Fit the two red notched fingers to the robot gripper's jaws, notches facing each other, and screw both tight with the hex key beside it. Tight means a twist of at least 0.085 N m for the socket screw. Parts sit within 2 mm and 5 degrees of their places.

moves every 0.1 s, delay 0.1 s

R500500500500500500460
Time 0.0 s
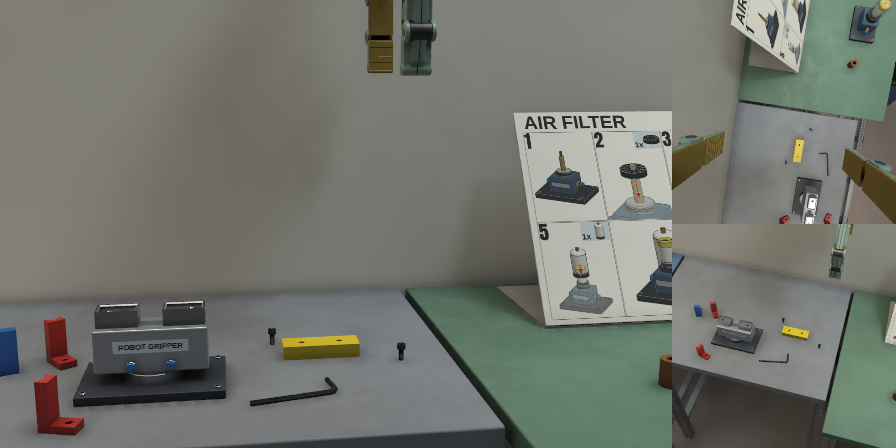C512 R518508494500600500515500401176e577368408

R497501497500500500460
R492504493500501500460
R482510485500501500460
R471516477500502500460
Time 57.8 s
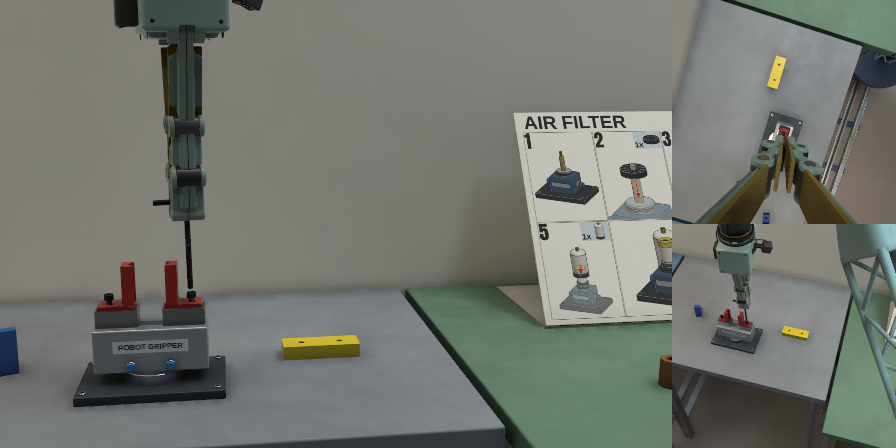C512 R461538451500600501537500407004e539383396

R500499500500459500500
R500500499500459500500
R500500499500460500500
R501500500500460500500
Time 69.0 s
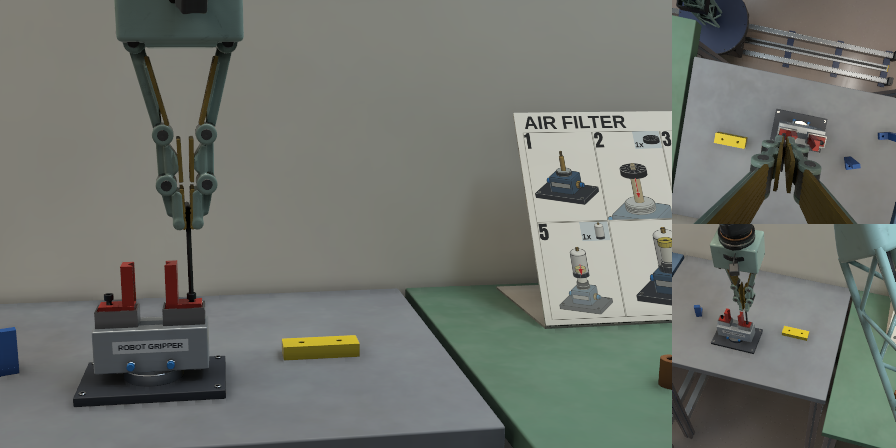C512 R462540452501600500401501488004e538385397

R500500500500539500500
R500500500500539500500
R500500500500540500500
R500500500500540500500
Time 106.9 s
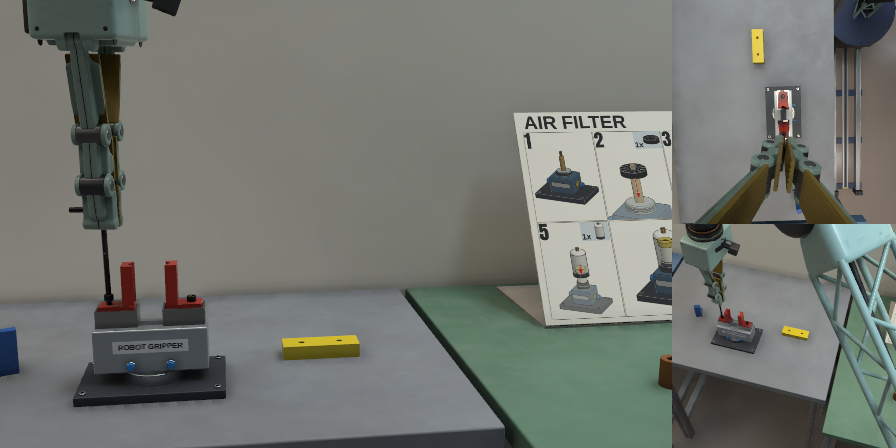C512 R441539449501600500489500401004e527394396

R500500500500539501500
R500500499500540500500
R500500500499540500500
R500500500499540500500
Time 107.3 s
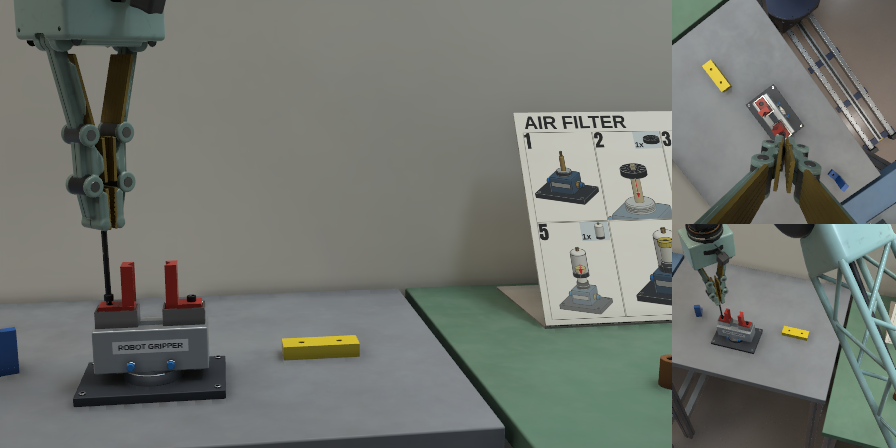C512 R441539449500600500434501425004e527394395

R500500500499540500500
R500500500499540500500
R501500500500539500500
R501500500500539500500
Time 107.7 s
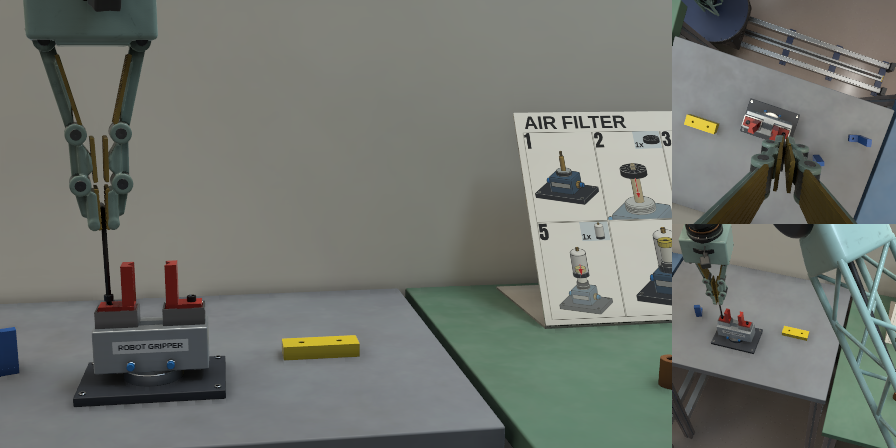C512 R441539449501600499401501483004e527394396

R500500500499540500500
R500500500499540500500
R500500500500539500500
R501500499500539500500
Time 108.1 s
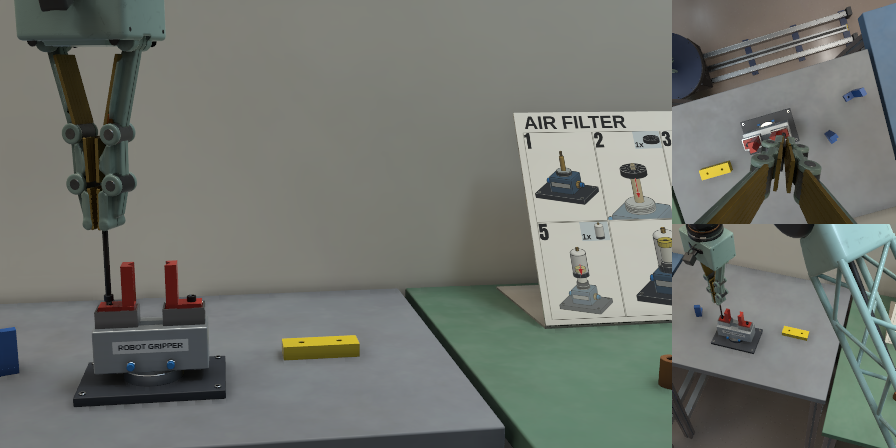C512 R441539449500600499409501542004e527394396

R501500499500540500500
R501500500499540501500
R500500500499540500500
R500500500499539500500
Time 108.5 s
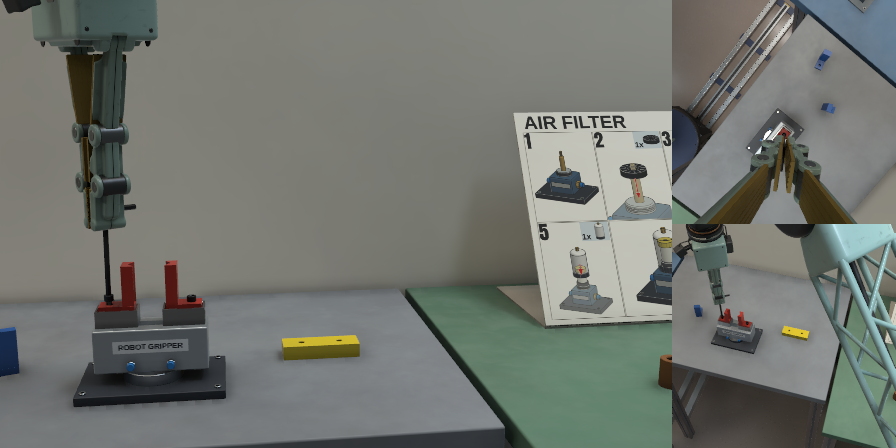C512 R441540449499600499443500582004e527393396

R500500499500539499500
R500500499500540500500
R500500499500540500500
R500500499499537500500
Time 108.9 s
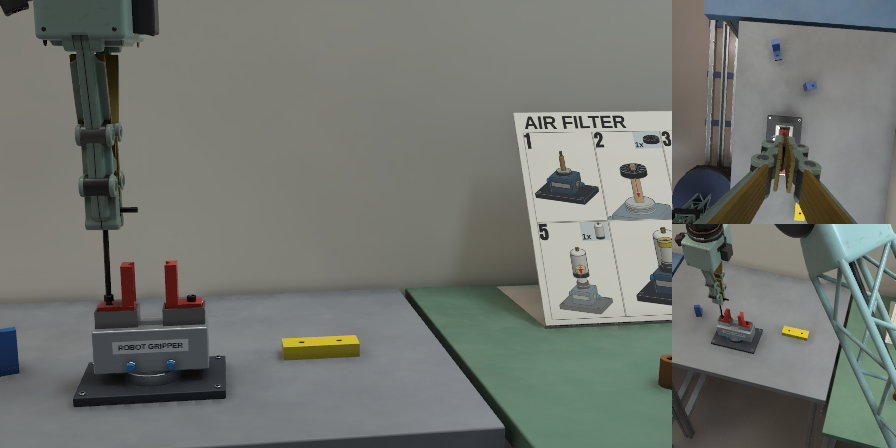C512 R441540448499600500508500600004e527393395

R500500499499523500500
hold
hold
hold
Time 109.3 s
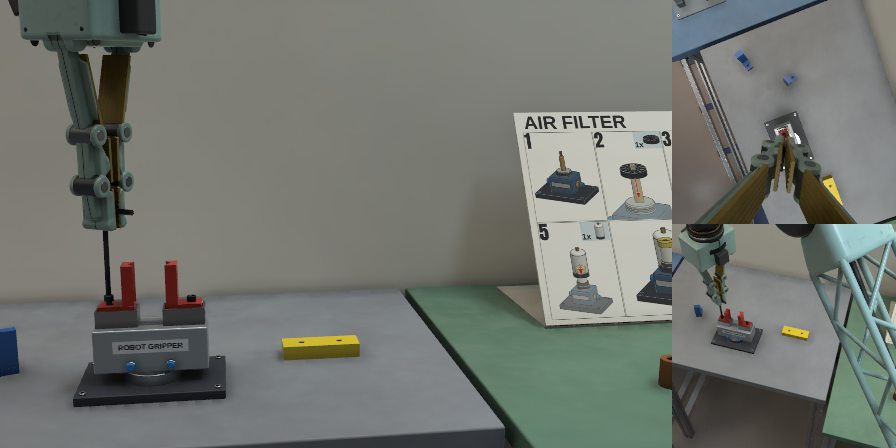C512 R441540448499600500535501594004e527393396

R500497500500496500500
R499494501500490500500
R499494501499478500500
R500498501499466500500
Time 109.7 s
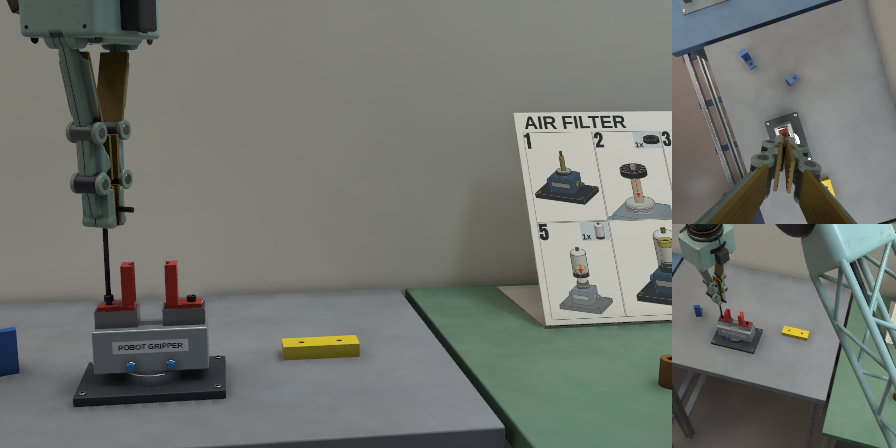C512 R441538448499600500524501597004e527393395

R501500500500460500500
R501499501501460500500
R501499501501460500500
R500500501500460500500
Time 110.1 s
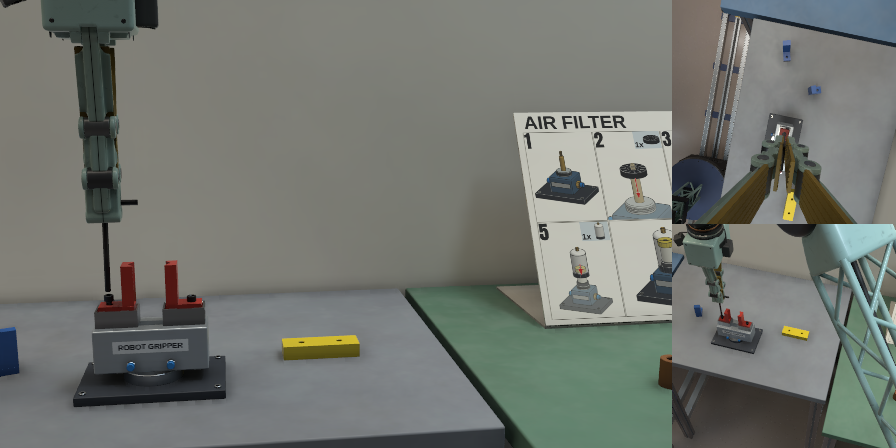C512 R441538449499600499473500596004e528393395

R500500500500460500500
R500501500500460500500
R500500500500460500500
R500500500500460500500
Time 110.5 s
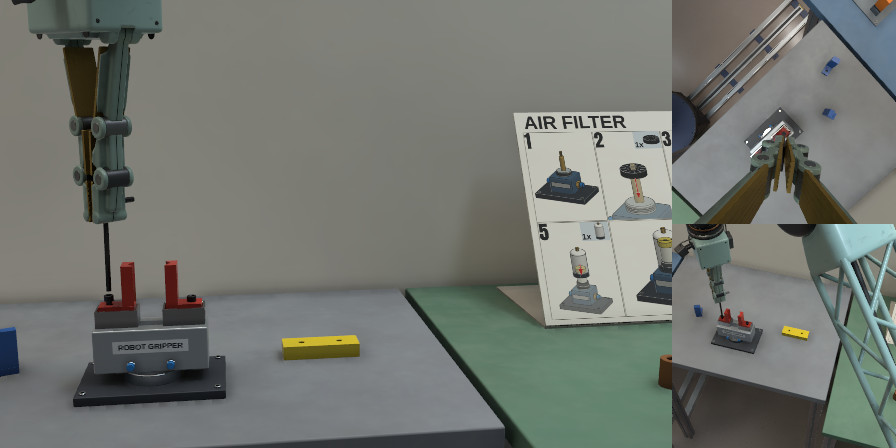C512 R441538449500600499423500563004e528393395

R500500500500460500500
R499500500500459500500
R499500499500459500500
R500500499500460500500
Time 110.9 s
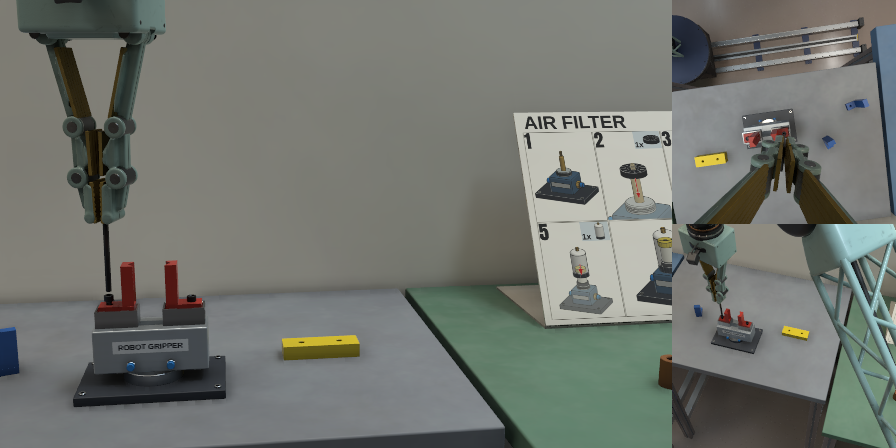C512 R441538449500600499400500506004e527393396

R500501500500460500500
R500501500500459500500
R499501499500459500500
R499500499500460500500
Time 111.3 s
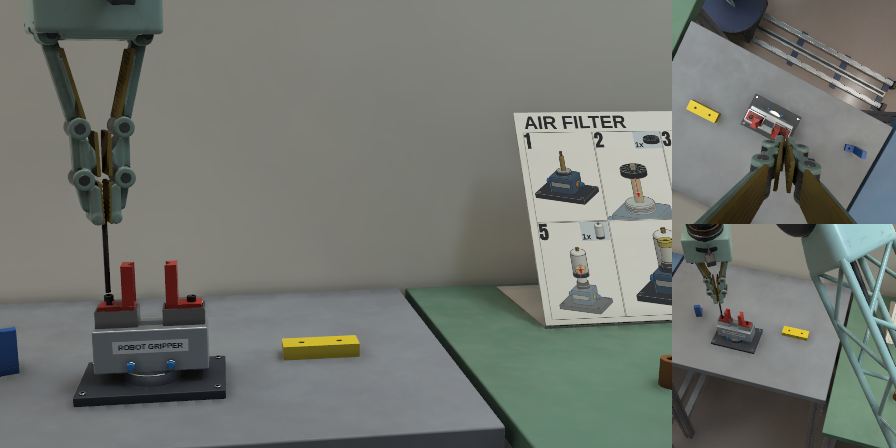C512 R441538449500600499415500447004e527393396

R500500500500460500500
R500500500500459500500
R500500499500459500500
R499500499500460500500
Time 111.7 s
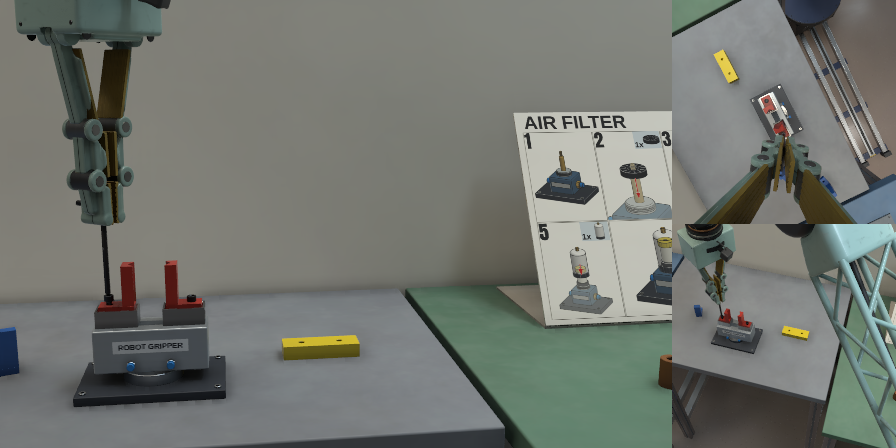C512 R441538449501600500462500408004e527393395

R499499500500460500500
R500499500500459500500
R501500500500459500500
R501500500500460501500
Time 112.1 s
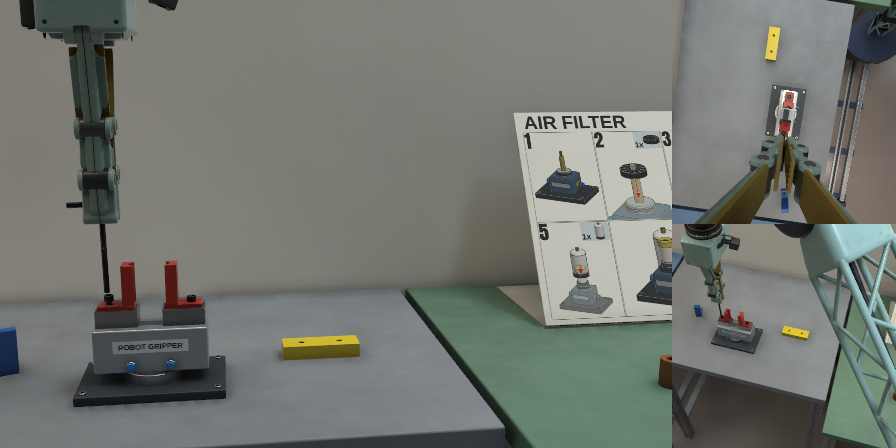C512 R441538448501600500530500405004e527393395

R500500500500460501500
R500499500500459500500
R500500500500459500500
R501500500500459500500
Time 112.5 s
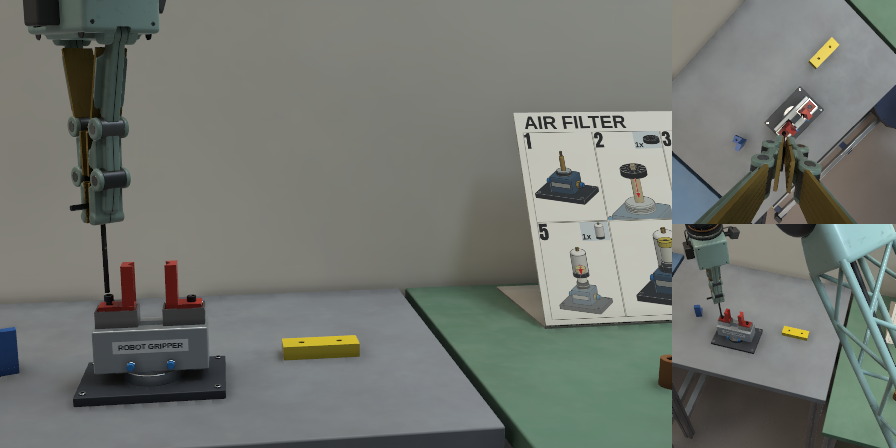C512 R441538448500600500575500434004e527393395

R501500500500460500500
R500500500500460500500
R500501500500459500500
R500501500500464500500
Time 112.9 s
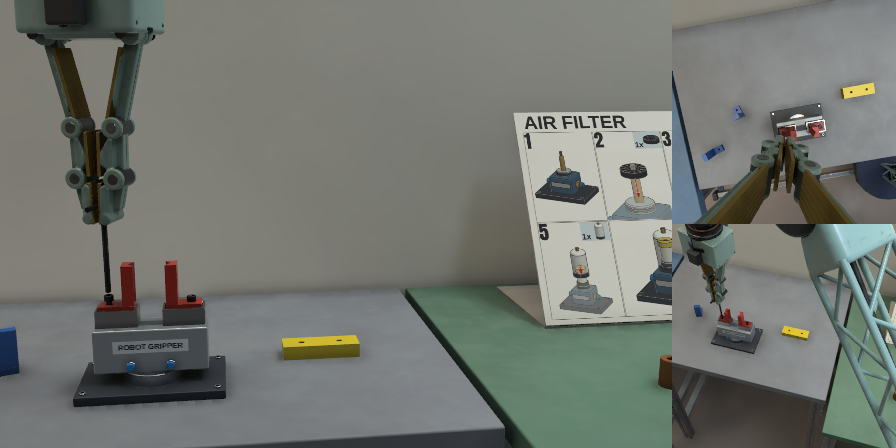C512 R441538448500600500600500498004e527393395

R500501500500480500500
R500500500
hold
hold
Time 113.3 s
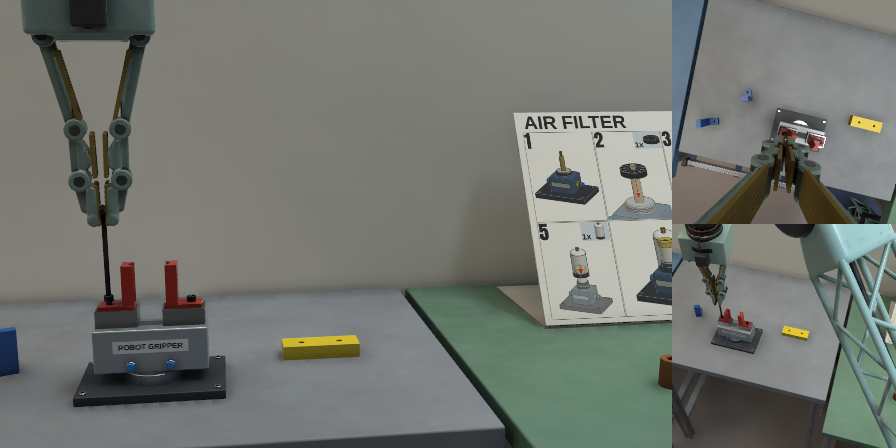C512 R441538448500600500597500523004e527393395

hold
R500502500
R500504500
R500505500
R500503500
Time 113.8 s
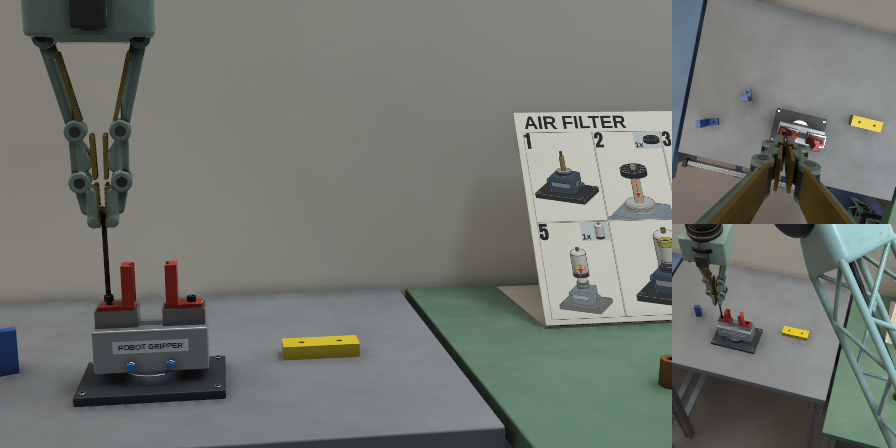C512 R441539448500600500597500523004e527394395

R500502500
hold
hold
R500501500500516500500
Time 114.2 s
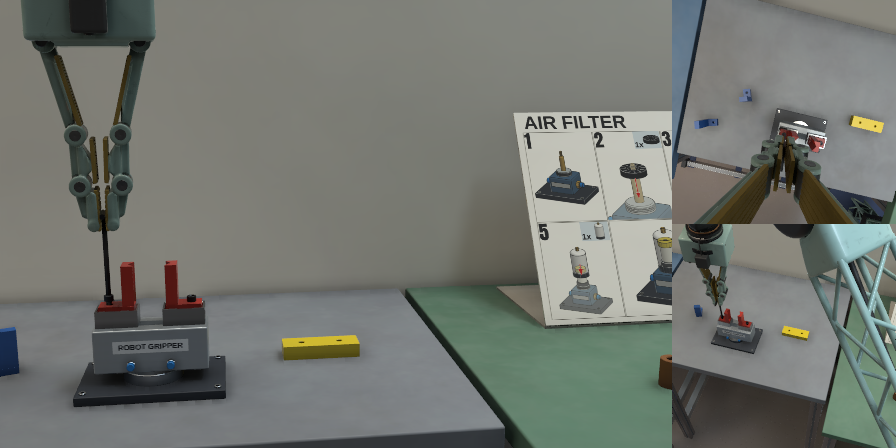C512 R441540448500600500597500523004e527394396

R500501500500533500500
R500501500500540500500
R500501500500540500500
R500501500500540500500
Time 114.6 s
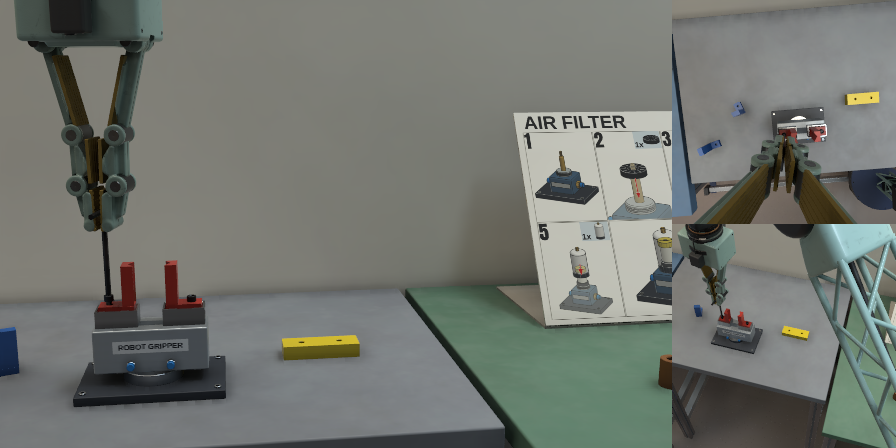C512 R441540448500600501599500484004e527394396

R500500500500540500500
R500500500500539500500
R500500500500539500500
R500500500500539500500
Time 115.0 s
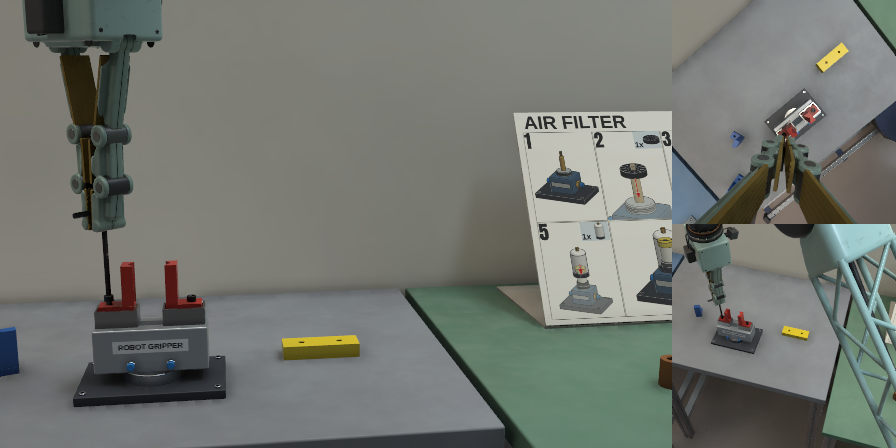C512 R441540448500600501566501425004e527394395

R500500500500539500500
R500500500499539500500
R500500500499539500500
R500501500499539500500
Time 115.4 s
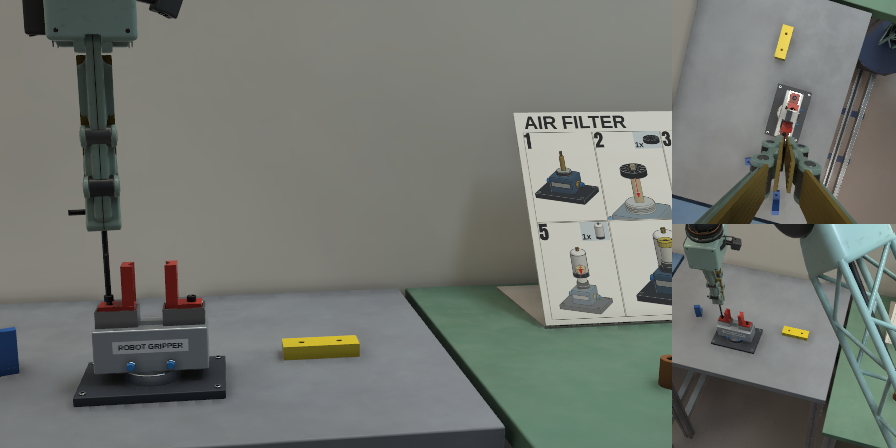C512 R441540449500600501520501402004e527394396

R500501500500539500500
R500501500500540500500
R500501500500540500500
R500501501499540500500
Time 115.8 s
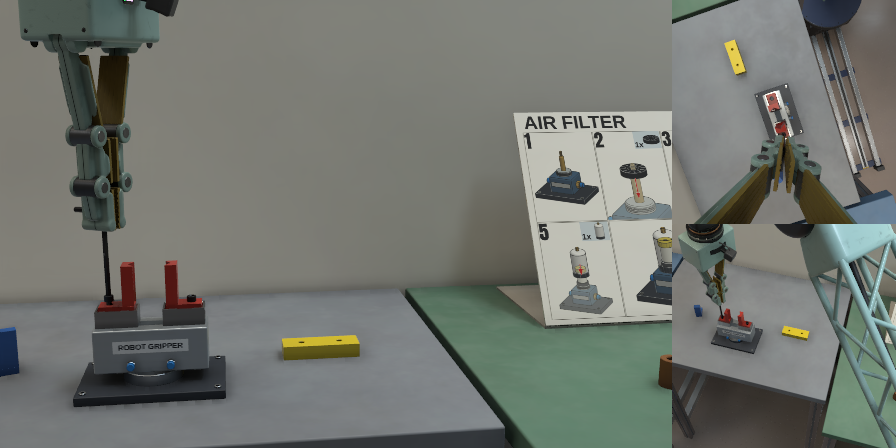C512 R441540449500600500461500408004e527394396

R500501500499539500500
R500501500500539500500
R500500500500540500500
R499500500500540500500
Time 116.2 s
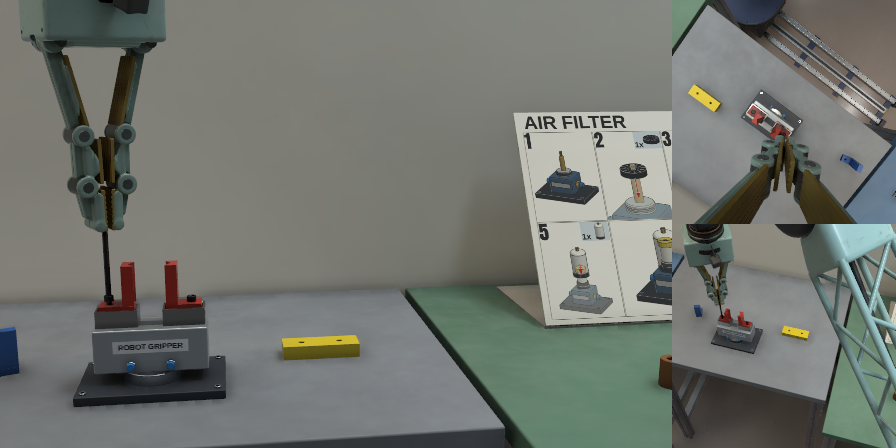C512 R441540449500600500416500446004e527394396

R499500500499539500500
R500501500500539500500
R500501501500540500500
R500501501500540500500
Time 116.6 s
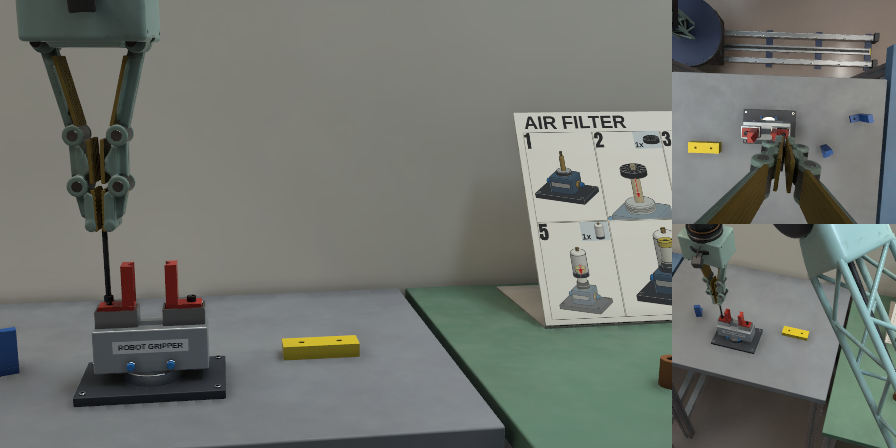C512 R441540449501600500400501504004e526394396

R500501501500540500500
R501501500500540500500
R501501500500539500500
R501501500500539500500
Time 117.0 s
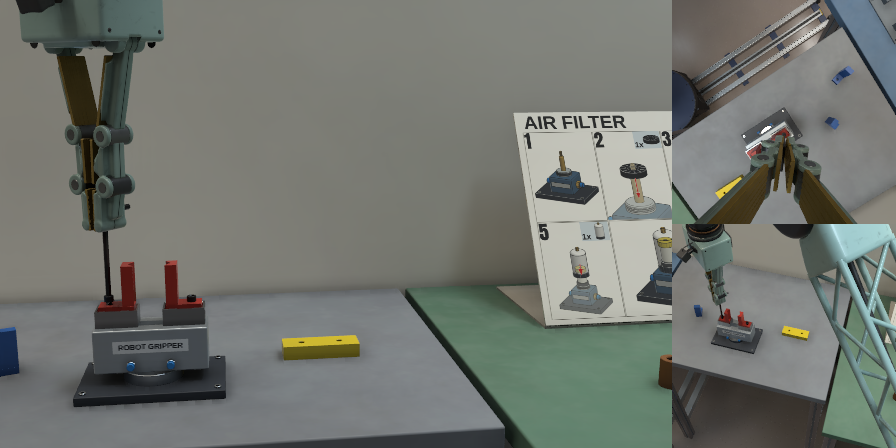C512 R441540449500600499425501567004e527394396

R501501499500540500500
R500501499500540500500
R500501500500539500500
R500501500500539499500
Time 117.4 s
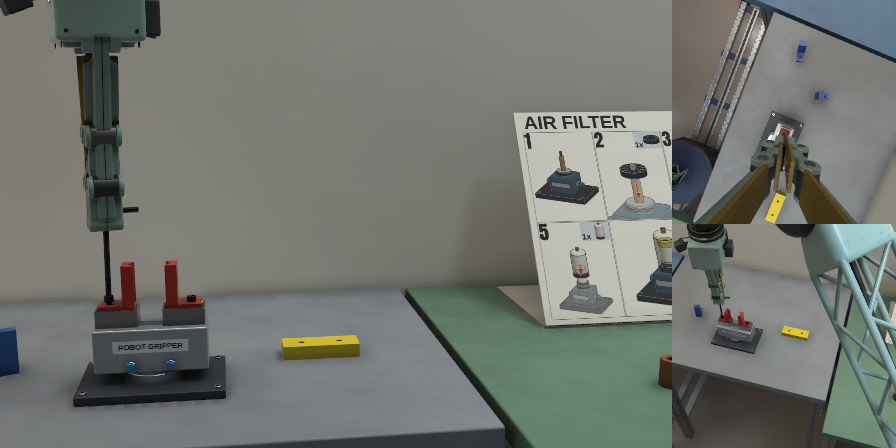C512 R441540449499600499470501595004e527394396

R500500500500540500500
R500500499500537500500
R500497499500521500500
R500494500500501500500
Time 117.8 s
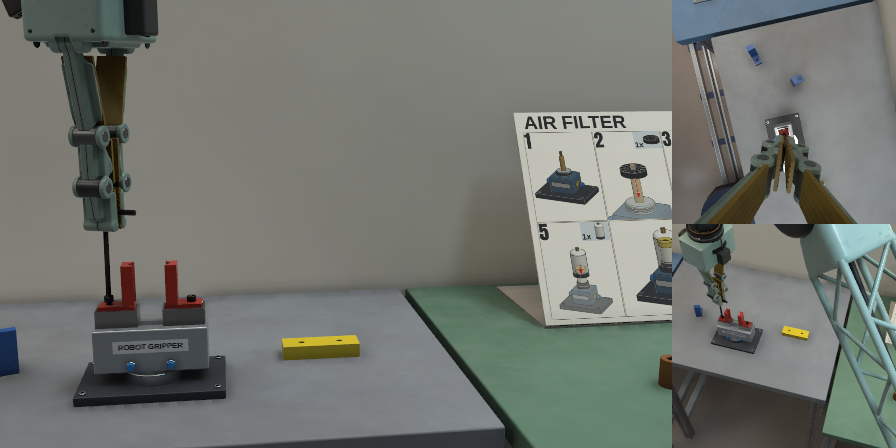C512 R441540449499600500527500596004e527394396

R500494500500480500500
R500497500500466500500
R500500500499461500500
R501500500500460500500
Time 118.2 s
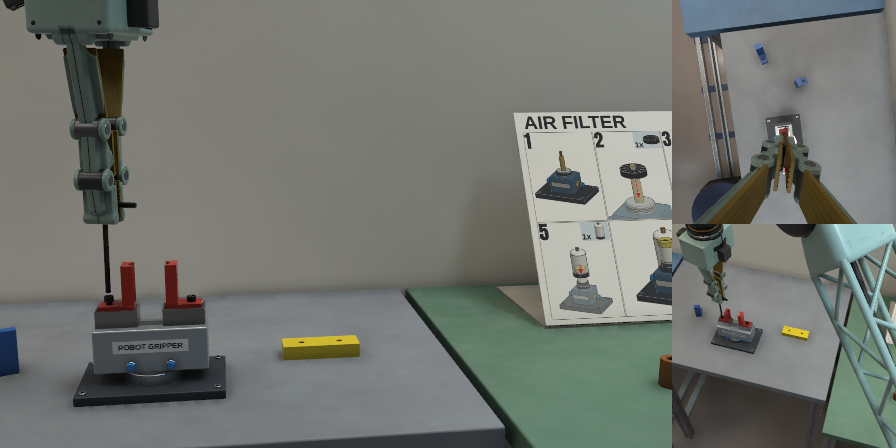C512 R441538448499600500505500600004e527393395

R500500501500460500500
R500500500500460500500
R500500501500460500500
R500500500500460500500
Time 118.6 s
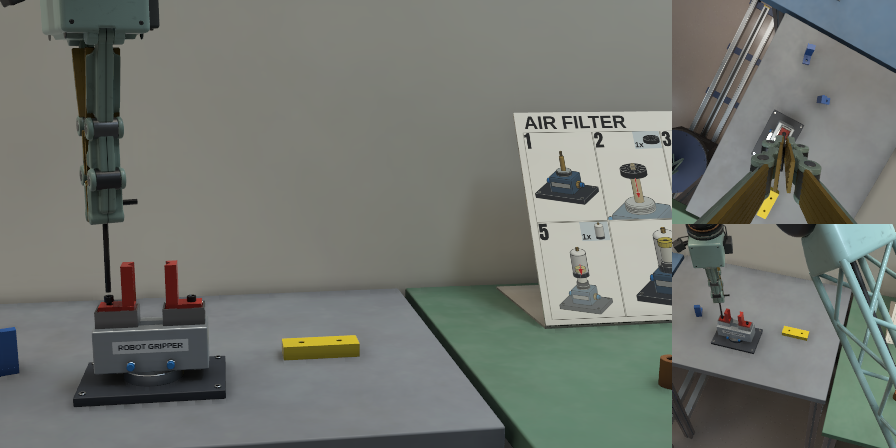C512 R441538449500600499440501580004e527393395

R500499500500460500500
R499500500500459500500
R499500500500459500500
R499500500500460500500
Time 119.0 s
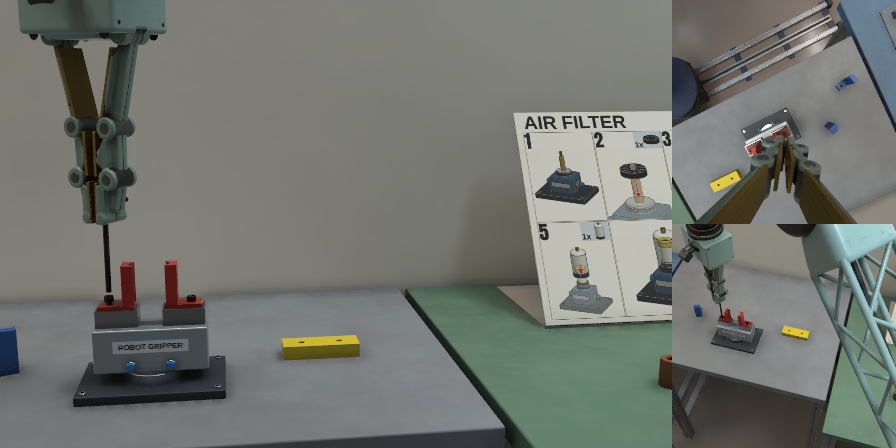C512 R441538449500600499407500538004e527393395

R500500500500460500500
R500500500500459500500
R500500500500459500500
R499500500500460500500
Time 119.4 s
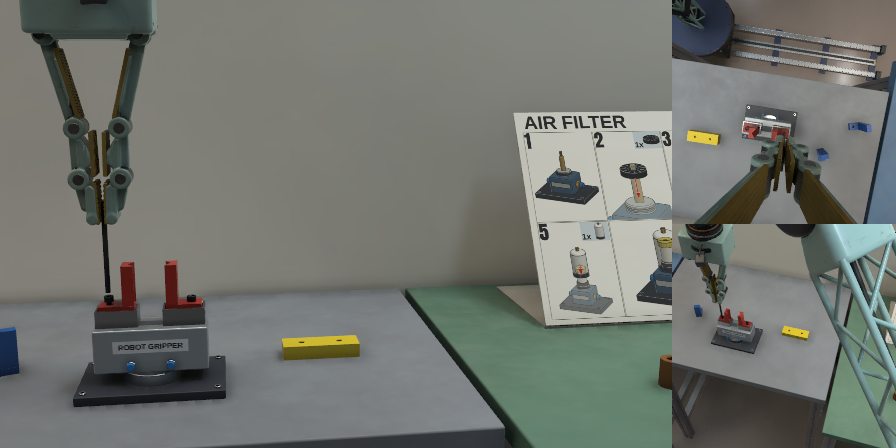C512 R441538449500600499403500477004e527393395

R499500500500460500500
R500500500500459500500
R500499500500459500500
R500499500500460500500
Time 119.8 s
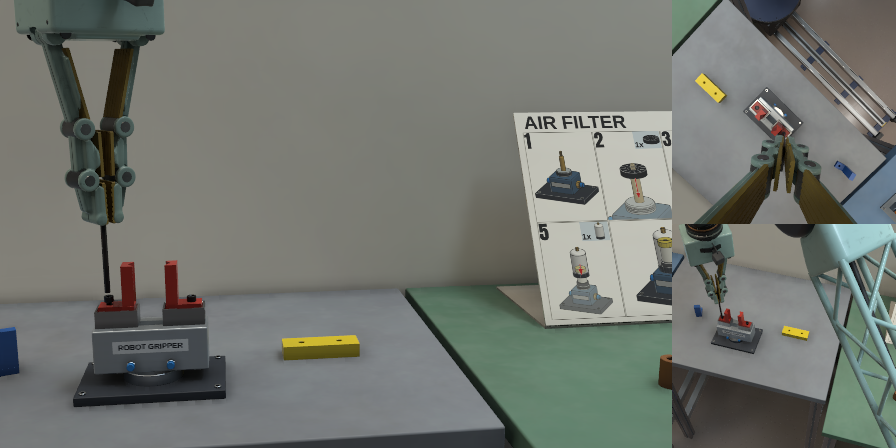C512 R441538449501600500434500425004e527393395

R500500500500460500500
R500500499500459500500
R500500499500459500500
R500500499500460500500
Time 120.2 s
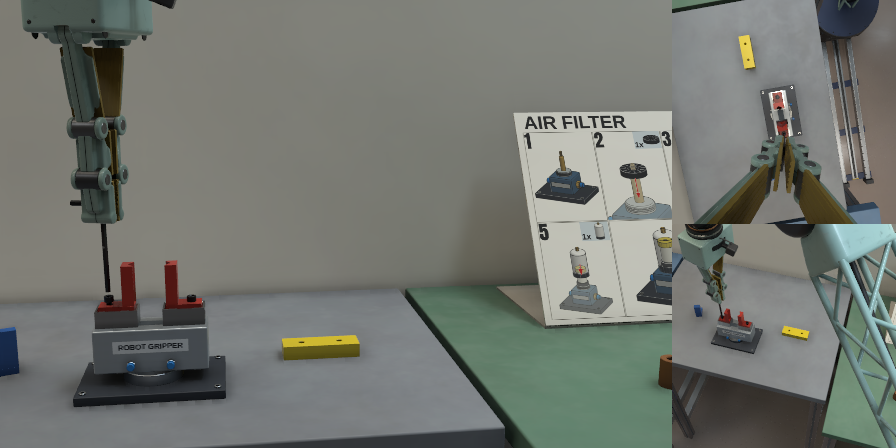C512 R441538449501600500490500400004e527393395

R500500499500460500500
R500500499500459500500
R500500499500459500500
R501500500500460500500
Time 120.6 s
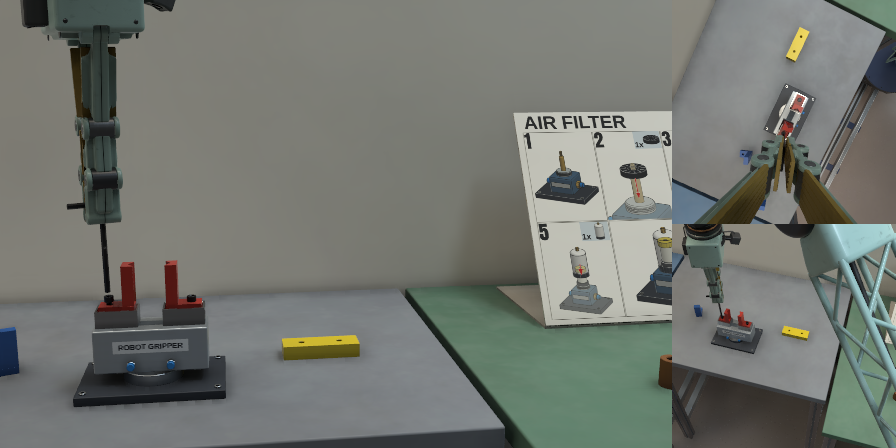C512 R441538448500600500550500413004e527393395

R501500500500460501500
R500500500500459501500
R500500500500459500500
R500500500500460500500
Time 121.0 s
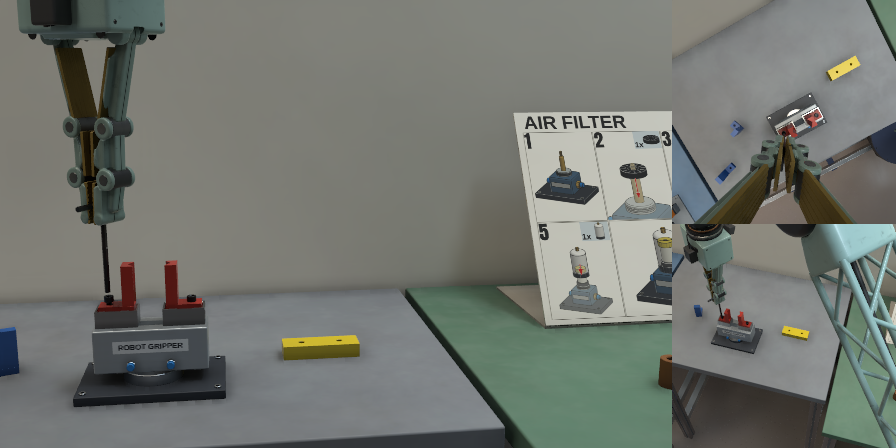C512 R441538448499600501591501459004e527393395

R500500501500460500500
R500501501500463500500
R500501500500478500500
hold
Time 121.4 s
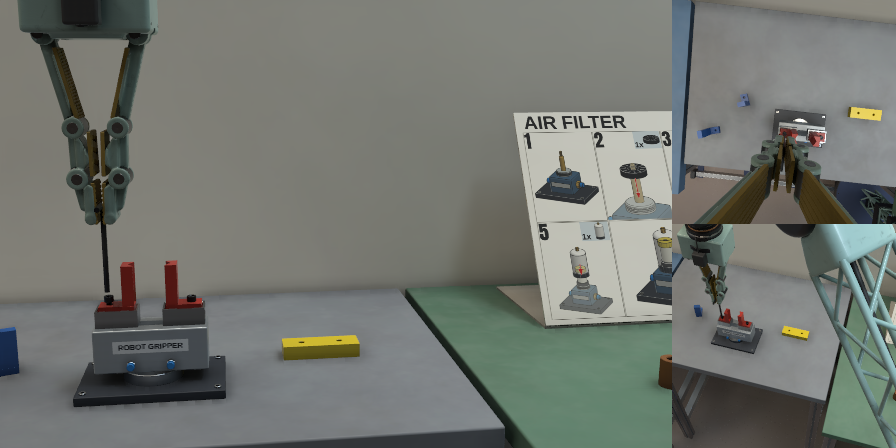C512 R441538448499600500598501517004e527393395

R500499500500499500500
hold
hold
R500501500
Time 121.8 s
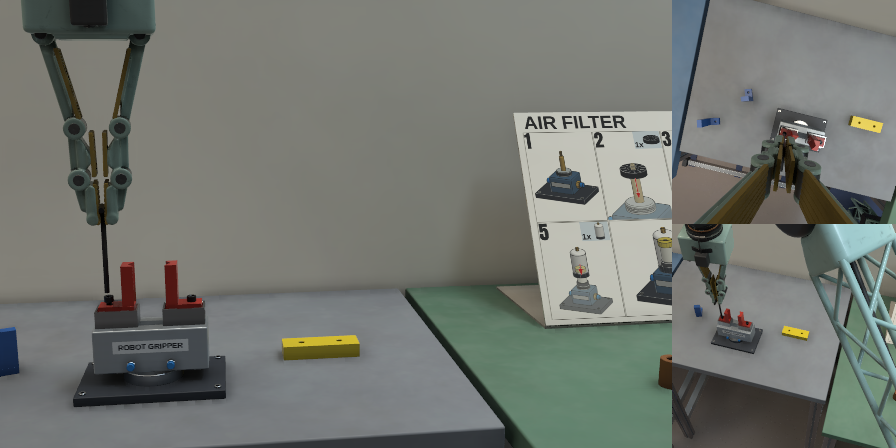C512 R441538448499600500597501524004e527393395

R501502501
R501503501
R500504500
R500504500
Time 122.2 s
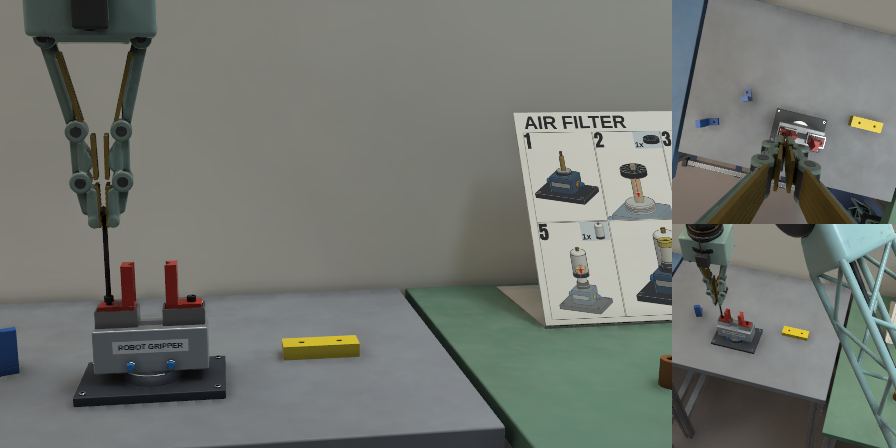C512 R441539448499600500597501524004e527393395

hold
hold
R500500500500503500500
R500500500500517500500
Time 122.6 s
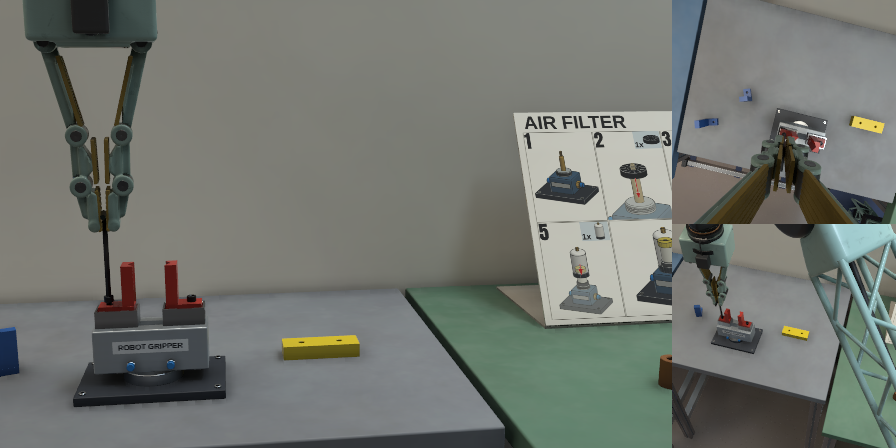C512 R441540448499600500597501523004e527394396

R499500500500531500500
R499500500500538500500
R499500500500539500500
R500500500500539500500
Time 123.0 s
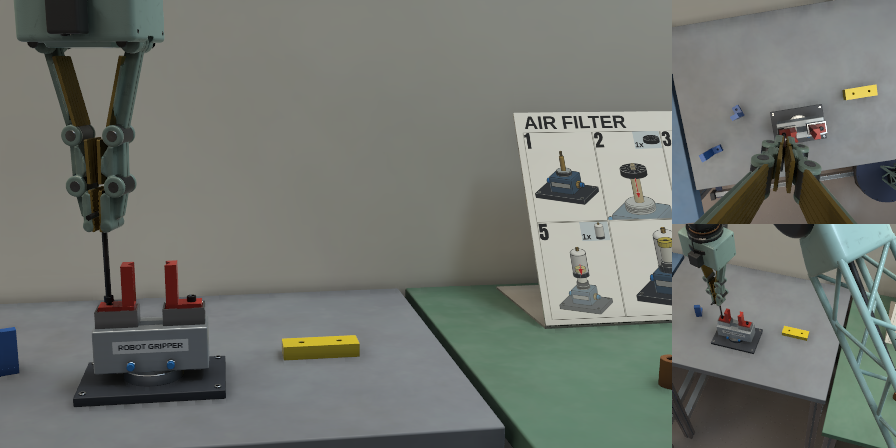C512 R441540448500600500597500477004e527394396

R499500500500540500500
R499500500500540500500
R499500500500539500500
R499500500500539501500
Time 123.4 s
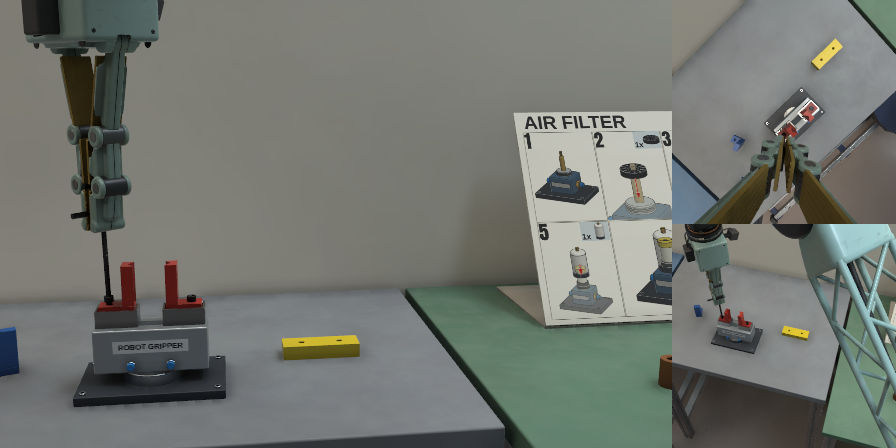C512 R441540449501600501561500421004e526394396

R499500500500540501500
R499501500500540501500
R499500500500539501500
R499500500500539501500
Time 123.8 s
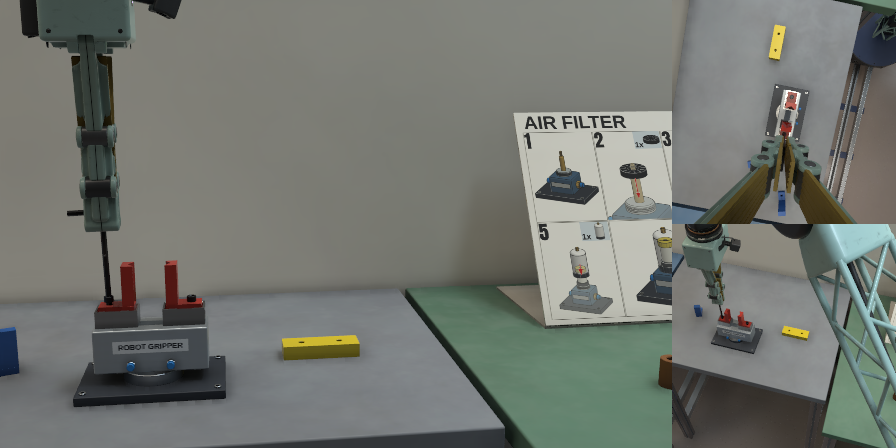C512 R441540449501600501512501401004e526394396

R499500500500540501500
R499500500500540500500
R499500500499539500500
R500500500499539501500
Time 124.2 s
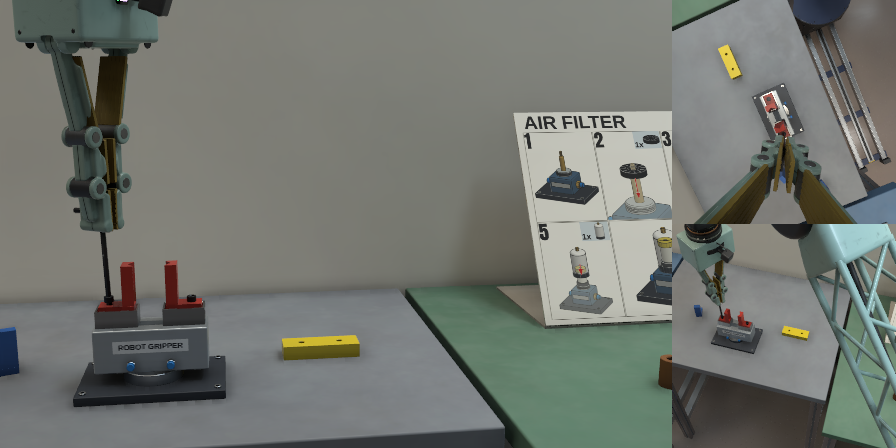C512 R440540449501600500453501411004e526394395

R501500500500540501500
R501500500500540501500
R500500500499540500500
R500500500499540500500
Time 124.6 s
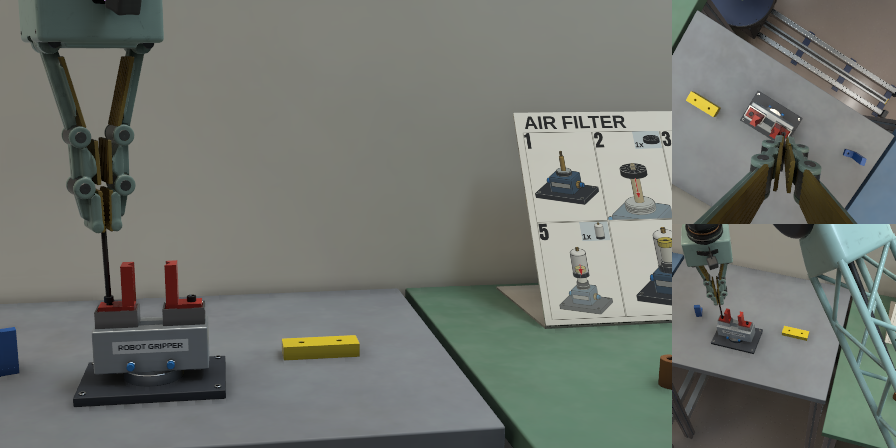C512 R441540449501600500408501461004e526394396

R500501500499540500500
R500501499500539500500
R500501499499539500500
R500501499499540501500
